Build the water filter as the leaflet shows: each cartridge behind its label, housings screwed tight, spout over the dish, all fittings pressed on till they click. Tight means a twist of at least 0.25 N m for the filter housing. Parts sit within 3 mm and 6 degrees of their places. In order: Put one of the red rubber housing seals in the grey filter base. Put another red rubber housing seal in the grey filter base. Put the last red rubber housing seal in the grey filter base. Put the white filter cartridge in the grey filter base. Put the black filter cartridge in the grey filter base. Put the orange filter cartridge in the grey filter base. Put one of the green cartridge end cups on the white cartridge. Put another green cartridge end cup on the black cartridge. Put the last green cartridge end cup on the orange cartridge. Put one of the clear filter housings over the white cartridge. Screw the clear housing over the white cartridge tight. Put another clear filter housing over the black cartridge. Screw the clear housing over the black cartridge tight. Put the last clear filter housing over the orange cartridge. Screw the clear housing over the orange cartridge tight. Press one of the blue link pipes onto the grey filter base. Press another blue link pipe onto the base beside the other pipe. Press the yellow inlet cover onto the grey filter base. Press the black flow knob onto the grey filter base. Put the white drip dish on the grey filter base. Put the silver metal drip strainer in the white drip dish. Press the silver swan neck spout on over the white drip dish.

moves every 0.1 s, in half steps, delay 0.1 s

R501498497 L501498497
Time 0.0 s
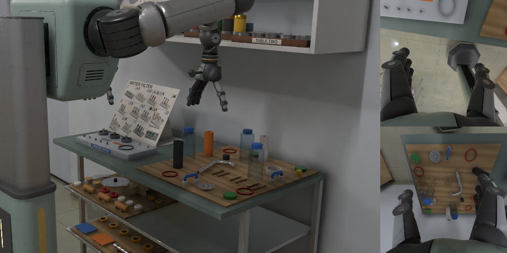C513 R514573655499600499427500568126t500425645i523574647m500574647r477574647e529482586 L405582720500600500573500432126t500576645i523426647m500426647r477426647e345467701

E510497
E535491
E566483
E588477
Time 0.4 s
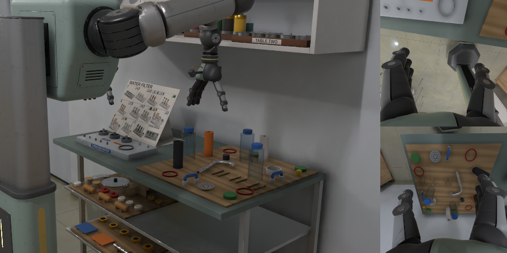C513 R514573655500600499427501568126t500425645i523574647m500574647r477574647e529482586 L405582720500600500573500432126t500576645i523426647m500426647r477426647e345467701

E591476
E572481
R499500496
hold
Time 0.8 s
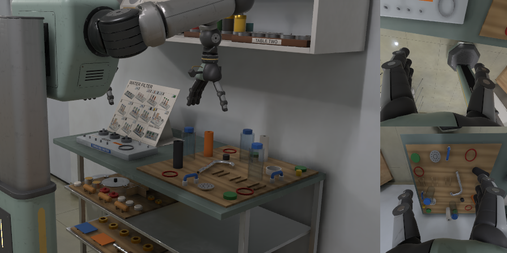C513 R514573655500600499427501568126t500425645i523574647m500574647r477574647e529482586 L405582720500600500573500432126t500576645i523426647m500426647r477426647e345467701

hold
hold
hold
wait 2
R500494496 L500494496
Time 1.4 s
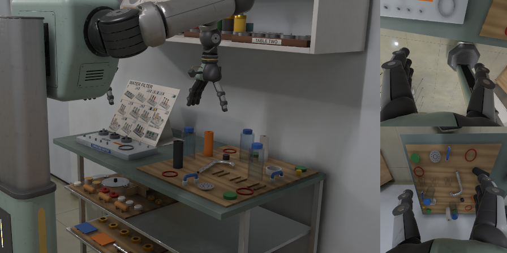C513 R514573655500600499427501568126t500425645i523574647m500574647r477574647e529483586 L405582720500600500573500432126t500576645i523426647m500426647r477426647e345467701

R500482496e498486502 L500482496e504484502
R500466496e498470502 L500466496e506468501
R500454496e498460502 L500452496e504458500
R500452496e498460502 L498452496e504458500
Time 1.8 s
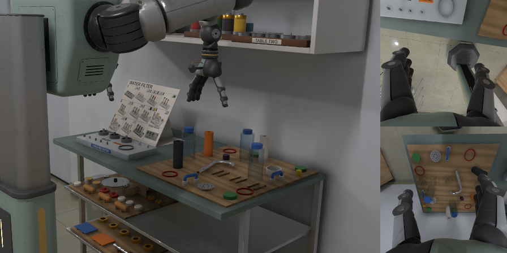C513 R514568655500600499427501568126t500425645i523574647m500574647r477574647e529479586 L405577720500600500573500432126t500576645i523426647m500426647r477426647e345463701

R500456496e498460504 L500456496e504460502
R500460498e498462504 L500458498e506460503
R500460498e498462504 L500458498e506460503
R500464498e500464504 L500464498e508460505
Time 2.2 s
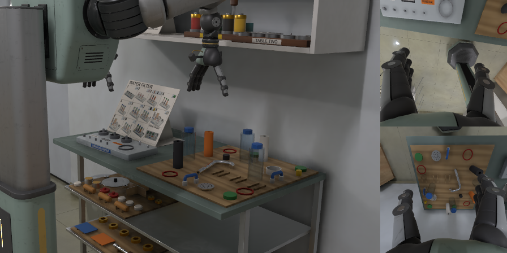C513 R514558655500600499427500568126t500425645i523574647m500574647r477574647e529470586 L405567720500600500573500432126t500576645i523426647m500426647r477426647e345454701

R500480496e500476504 L500478496e511474507
L500492496
hold
hold
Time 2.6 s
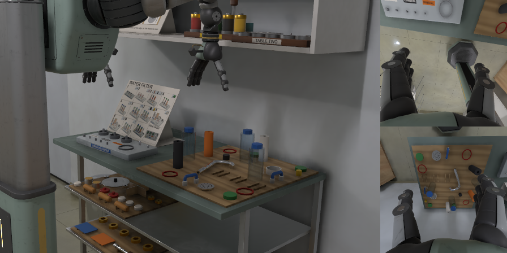C513 R514555655499600499427500568126t500425645i523574647m500574647r477574647e529464586 L405563720500600500573500432126t500576645i523426647m500426647r477426647e345448702

hold
R500496496
B499500497
B498501489
B496503478
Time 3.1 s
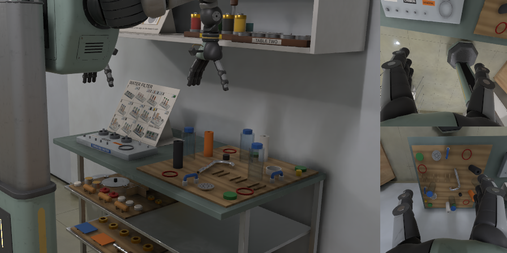C513 R514555655500600499427501568126t500425645i523574647m500574647r477574647e529464586 L405564720500600500573500432126t500576645i523426647m500426647r477426647e345449701

B495504467
B493505458
B491506449
B489508440
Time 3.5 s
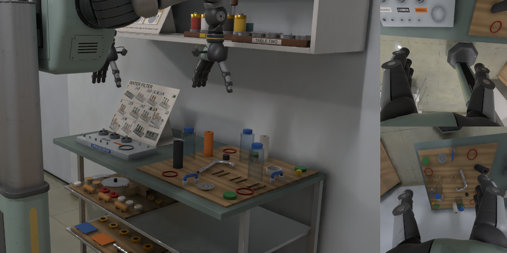C513 R518555646499600499432501574126t500425645i523574647m500574647r477574647e527464573 L414564719500600500568500427126t500576645i523426647m500426647r477426647e355449705

B488509432
B488509427
B488509425
B487510421
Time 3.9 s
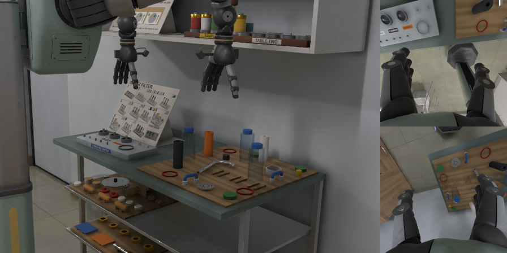C513 R523555618499600499450500586126t500425645i523574647m500574647r477574647e518464547 L438563712500600500551500414126t500576645i523426647m500426647r477426647e375449711

B486510421
B487510424
B487510426
B488509429
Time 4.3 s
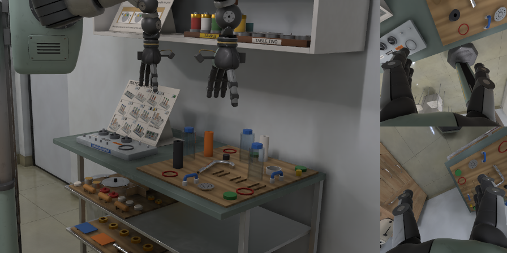C513 R523555586499600499472500596126t500425645i523574647m500574647r477574647e501464519 L462563698500600500529500404126t500576645i523426647m500426647r477426647e401449712

B489508435
B490507442
B492506450
B493505458
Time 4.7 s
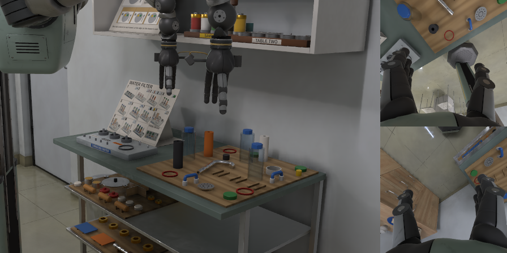C513 R516555561499600500491500600126t500425645i523574647m500574647r477574647e482464499 L479563682500600500509500400126t500576645i523426647m500426647r477426647e422448708

B495504469
B496502480
B498501491
hold
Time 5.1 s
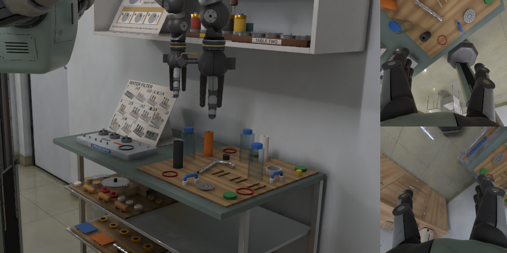C513 R511555549499600500501500600126t500425645i523574647m500574647r477574647e471464491 L487563673500600500499500400126t500576645i523426647m500426647r477426647e433448705

hold
hold
hold
hold
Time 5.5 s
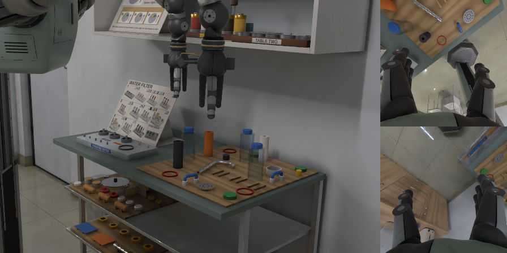C513 R511555548499600500502500600126t500425645i523574647m500574647r477574647e470464491 L487563673500600500499500400126t500576645i523426647m500426647r477426647e433449705

R485506474e489488484 L508498499489488494500t500499500i500501500m500501500r500501500
R474514448e476474465 L521500498478474489500t500495500i500505500m500505500r500505500
R467520430e470478450 L530502500468462486500t500492500i500508500m500508500r500508500
R462522421e467496438 L536504502460454483500t500490500i500510500m500510500r500510500
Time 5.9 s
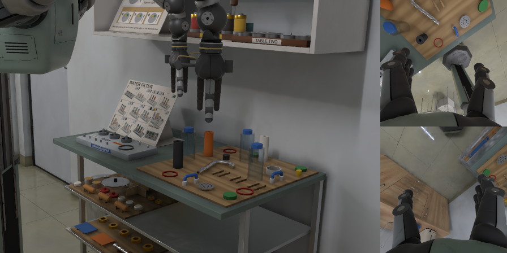C513 R509557543499600499502501600126t500425645i523574647m500574647r477574647e468461487 L490564673505600492508492401126t500574645i523428647m500428647r477428647e429452709

R459526414e465512431 L543506502456448479500t500490500i500510500m500510500r500510500
R461526416e462516431 L547506501455446476500t500491500i500511500m500511500r500511500
R462526414 L546506499457446477500t500493500i500511500m500511500r500511500
R461528413 L546506499454446478500t500494500i500511500m500511500r500511500
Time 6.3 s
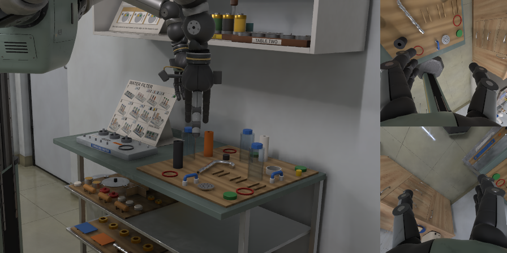C513 R501562526499600500502500600126t500425645i523574647m500574647r477574647e459462472 L499565673527591467539459418105t500563645i523440647m500440647r477440647e414472721

R461526418 L546504499454446478500t500494500i500511500m500511500r500511500
R464522425 L544506498454446478500t500493500i500510500m500510500r500510500
R472516441 L542506497454446478500t500492499i500504500m500504500r500504500e440628483
R479514454 L542508497454446478500t500491499i500504500m500504500r500504500e449616471
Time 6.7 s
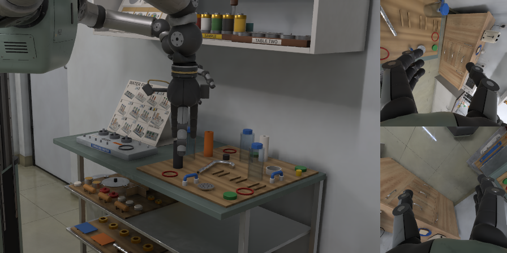C513 R493568509499600500502500600126t500425645i523574647m500574647r477574647e449467458 L511566673556570456556429458085t500556646i523453647m500453647r477453647e398503724

R488508476 L545508497455446476500t500491500
R496502492 L546508495455446476500i500506500m500506500r500506500
L548506496454446478500t500501500i500501500m500501500r500501500
L546506495454446478500t500499500
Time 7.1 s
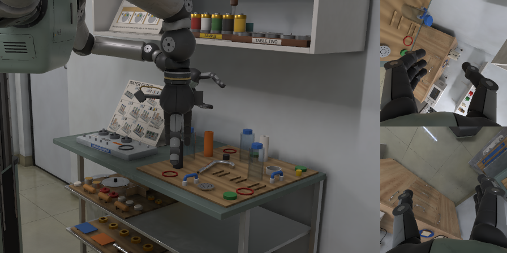C513 R490570503499600500502500600126t500425645i523574647m500574647r477574647e445469454 L522568673582544464550414509072t500547645i523457647m500457647r477457647e388529716

L545508494454444478500t500498500i500501500m500501500r500501500
L546506492457446477500t500485498i500507499m500507499r500507499
L544504491458450479500t500499500i500499500m500499500r500499500
L540504493462454481500t500500499
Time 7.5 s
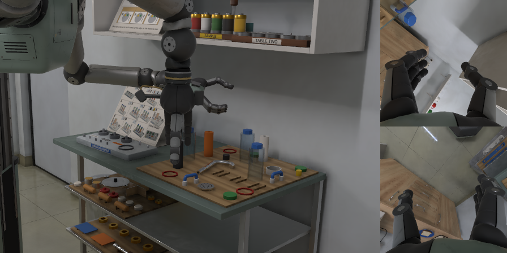C513 R490570503499600500502500600126t500425645i523574647m500574647r477574647e445469454 L532570673597521490523419554067t500545645i523460647m500460647r477460647e387555695

L534504495469460484500t500504500
L526502495477470488500
L514498495486482492500
hold
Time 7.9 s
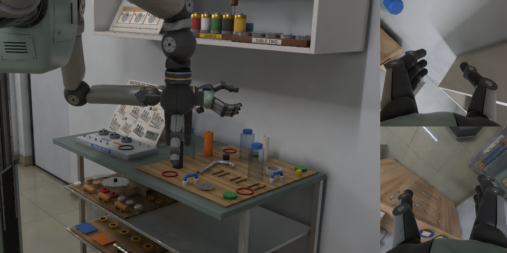C513 R490570503499600500502500600126t500425645i523574647m500574647r477574647e445469454 L541571672598511515496434575069t500544645i523458647m500458647r477458647e393570672

hold
hold
R497498500
hold
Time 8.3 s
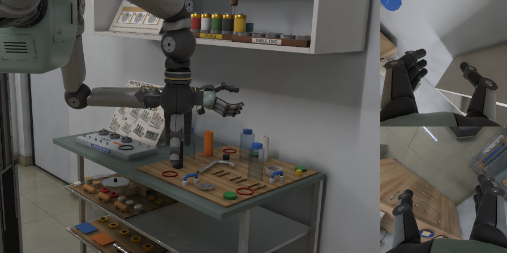C513 R490570503499600500502500600126t500425645i523574647m500574647r477574647e445469454 L541571672598510517493435576069t500544645i523457647m500457647r477457647e394571670

L499498502
R496498499
hold
L497496500
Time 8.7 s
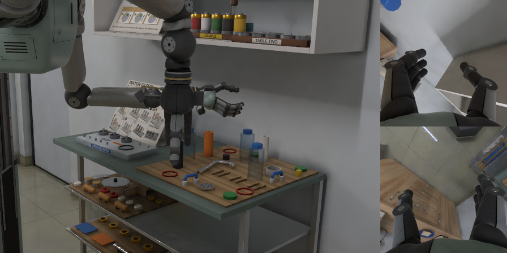C513 R490570503499600500502500600126t500425645i523574647m500574647r477574647e444469454 L541571672598510517493435576069t500544645i523457647m500457647r477457647e394571670

hold
hold
Le502508481
Le500516457
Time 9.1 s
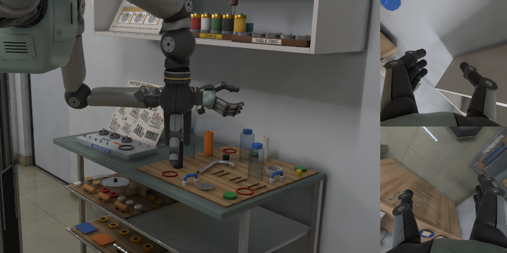C513 R490570503499600500502500600126t500425645i523574647m500574647r477574647e444469454 L541571672598510517493435576069t500544645i523457647m500457647r477457647e394571670

Le499518444
L497498500e502518441
Le505516441
L496498502e506510459
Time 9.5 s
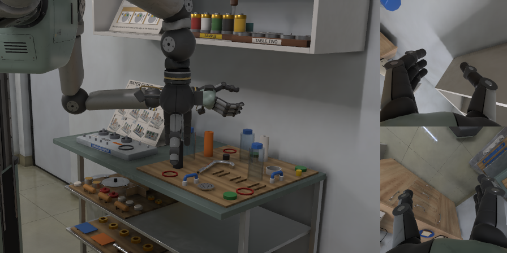C513 R490570503499600500502500600126t500425645i523574647m500574647r477574647e444469454 L541571672598510517493435576069t500544645i523457647m500457647r477457647e394574660

Le503502482
hold
hold
hold
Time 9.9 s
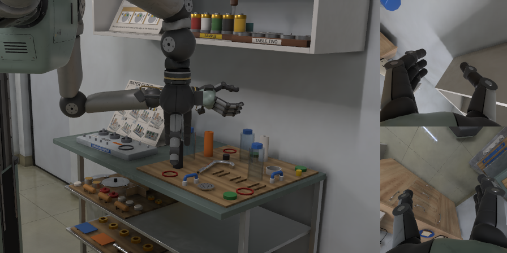C513 R490570502499600500502500600126t500425645i523574647m500574647r477574647e444469454 L541570672598510517493435576069t500544645i523457647m500457647r477457647e394575654

hold
L492526501502498517500
L482556504502498537500
L470582507500500553500
L461602508501502566500e512496521
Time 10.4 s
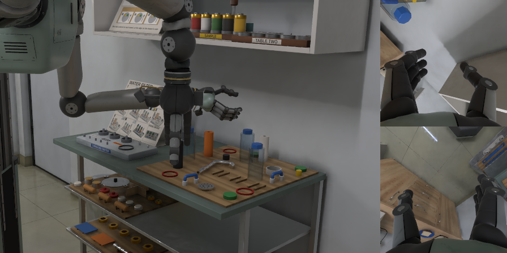C513 R490570502499600500502500600126t500425645i523574647m500574647r477574647e444469454 L539577672596522518501434575069t500544645i523457647m500457647r477457647e393575655

L450608510501508568500e517496520
L439608511500516570500e525498514
L424604515498520569500e532500494
L415594513499522564500e541504468
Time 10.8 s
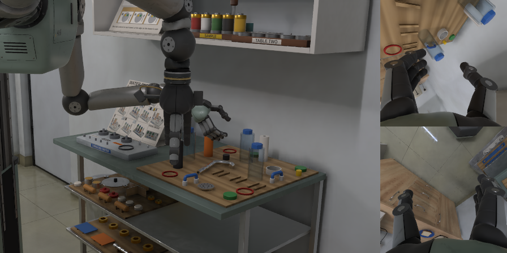C513 R490570503499600500502500600126t500425645i523574647m500574647r477574647e444469454 L528601674574565513537443573069t500544645i523457647m500457647r477457647e395574660

L404584508501524561500e550508447
L396578505500526560500e557506435
L392570501499526557500e559502429
L392562497499526552500e552500431
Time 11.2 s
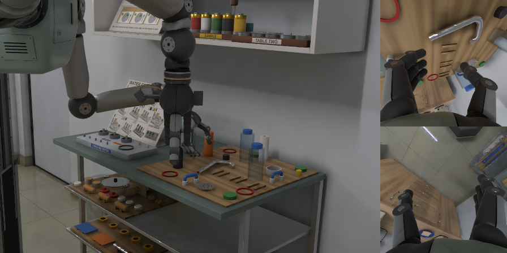C513 R490570503499600500502500600126t500425645i523574647m500574647r477574647e444469454 L507621676539592504570467563069t500544645i523457647m500457647r477457647e404576650

R497498500 L399556494501524546500
L419546494500520537500
L438542496500516527500e498500489
L460534497497510518500e489502504
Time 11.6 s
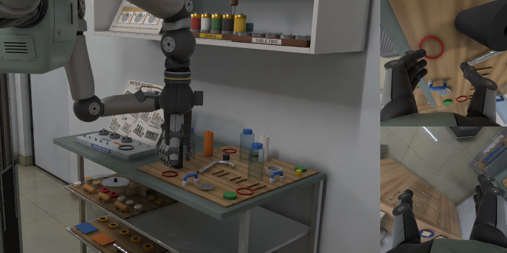C513 R490570502499600500502500600126t500425645i523574647m500574647r477574647e444469454 L488632676510599501586491551069t500544645i523457647m500457647r477457647e410575639

L478520499e495500506
L493504500500500503500
L497500500
L500498500500500500500
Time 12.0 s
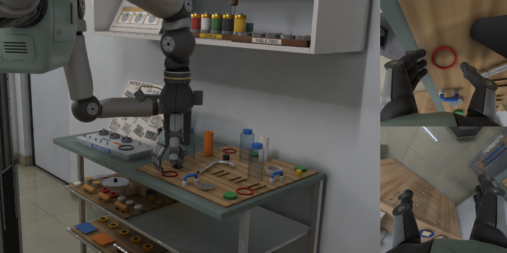C513 R490570503499600500502500600126t500425645i523574647m500574647r477574647e444469454 L480638675499600499589501545069t500544645i523457647m500457647r477457647e408576639

hold
hold
hold
L499502502
L500506500
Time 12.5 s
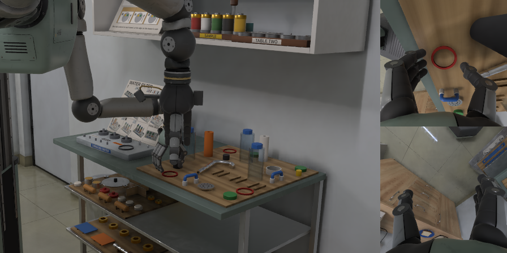C513 R490570502499600500502500600126t500425645i523574647m500574647r477574647e444469454 L480638675499600500589501545069t500544645i523457647m500457647r477457647e408576639

L500508500
L500508500
L500508500
L500510500
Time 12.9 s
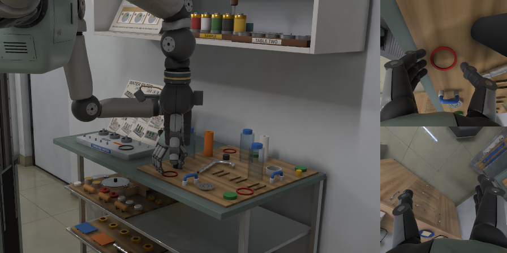C513 R490570502499600500502500600126t500425645i523574647m500574647r477574647e444469454 L481640675499600500589501545069t500544645i523457647m500457647r477457647e407576642

L499510502
L497510500
L497508500
L499508502
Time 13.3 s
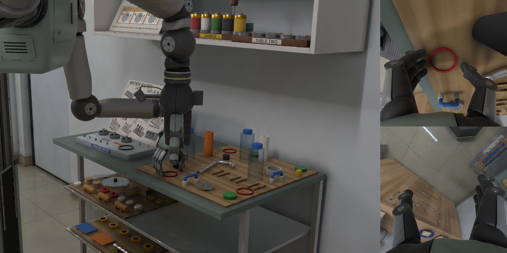C513 R490570502499600500502500600126t500425645i523574647m500574647r477574647e444469454 L481642675499600500589501545069t500544645i523457647m500457647r477457647e406576645

L500510500
L497498500
L498498499
hold
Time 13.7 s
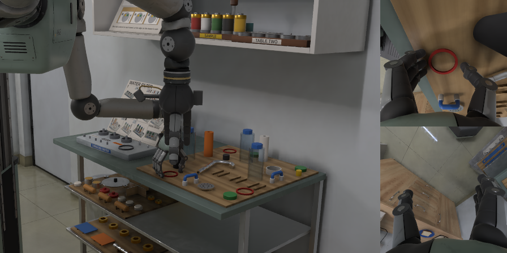C513 R490570502499600500502500600126t500425645i523574647m500574647r477574647e444469454 L481643675498600499589502545070t500544645i523457647m500457647r477457647e406576646

hold
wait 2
Lt500499500
L499496502t500495500i500504500m500504500r500504500
Lt500492500i500507500m500508500r500508500
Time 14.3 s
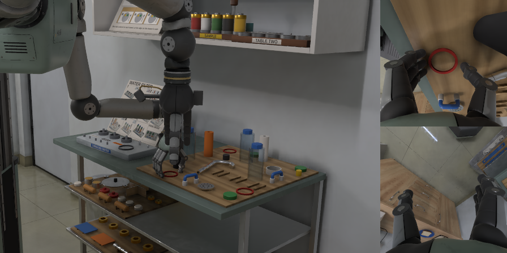C513 R490570502499600500502500600126t500425645i523574647m500574647r477574647e444469454 L481643675499600500589501545070t500544645i523457647m500457647r477457647e406576646

Lt500489500i500510500m500511500r500511500
Lt500488500i500512500m500512500r500512500
Lt500488500i500512500m500512500r500512500
Lt500496499i500501499m500502499r500501499
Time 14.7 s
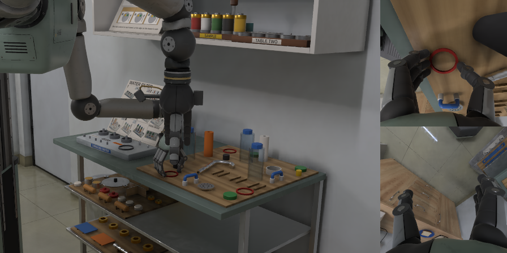C513 R490570502499600500502500600126t500425645i523574647m500574647r477574647e444469454 L481643675499600500589501545053t500536645i523466647m500465647r477467647e406576646

Lt500493499i500503499m500506499r500503499
Lt500492498i500503499m500506499r500503499
Lt500492499
Lt500493499i500504500m500507499r500504500
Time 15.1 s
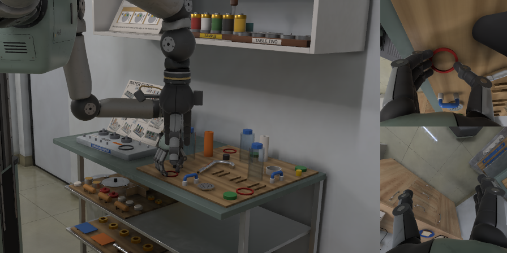C513 R490570502499600500502500600126t500425645i523574647m500574647r477574647e444469454 L481642675499600500589501545042t500529644i523471646m500468646r477472646e406576645

Lt500492499m500508499
Lt500492498m500509499r500503500
Lt500491498i500504499
Lt500490497i500505499m500510498r500503499
Lt500489497
Lt500488497i500506499m500511498
Lt500487496r500504499
L496500499t500486496
L494488501i500507499m500512498r500505499
L490474503504498501500t500485495i500507498
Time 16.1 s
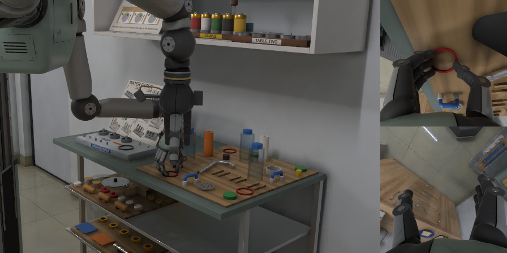C513 R490570502499600500502500600126t500425645i523574647m500574647r477574647e444469454 L481642675499600500589501545042t500528644i523473646m500468647r477475646e406576645

L476466509517496500500t500487496i500506498m500511498r500504499
L452468517527494500500
L429470534529492504500
L413472552524488508500
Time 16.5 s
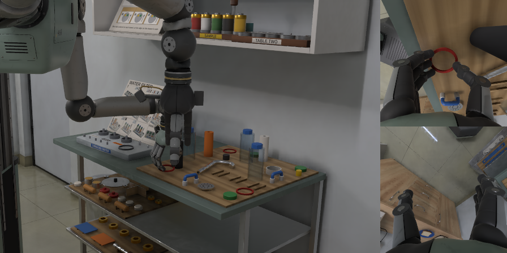C513 R490570502498600500502500600126t500425645i523574647m500574647r477574647e444469454 L476636677498599511588496548042t500528644i523473646m500468647r477475646e400577643

L410472573513484510500t500484495i500507498m500513497r500505498
L412474587502480511500t500482494i500509498m500514497r500506498
L416474592496476512500t500481494r500507498
L416472592493472510500
